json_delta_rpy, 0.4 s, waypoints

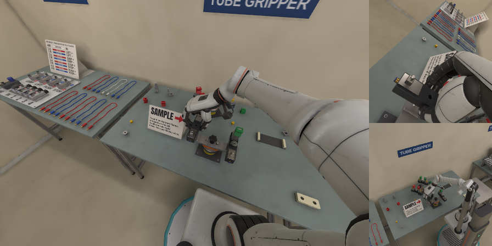R 395 281 170, -1 0 -100, 1 100 0, 34, tips 22 37 177, 33 92 178, 9 93 177, -14 61 80, -31 59 72. Base. Camera 13 186 643, 61 24 -76, 38 -93 0

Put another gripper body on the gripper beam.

{"arm": {"position": {"x": -2.2, "y": 0.5, "z": -6.5}, "rotation": {"roll": -0.1, "pitch": 0.0, "yaw": -0.1}, "grip": 0.14, "thumb": {"thumb_x": 3.4, "thumb_y": 28.1, "thumb_z": -8.0}, "index": {"index_x": -2.0, "index_y": -14.8, "index_z": -4.6}, "middle": {"middle_x": -0.6, "middle_y": -11.8, "middle_z": -4.4}, "ring": {"ring_x": -0.2, "ring_y": 0.4, "ring_z": -0.5}, "little": {"little_x": 0.8, "little_y": -0.5, "little_z": 0.6}}, "base": {"forward": 0.0, "left": -0.1, "turn_left": 0.0}}
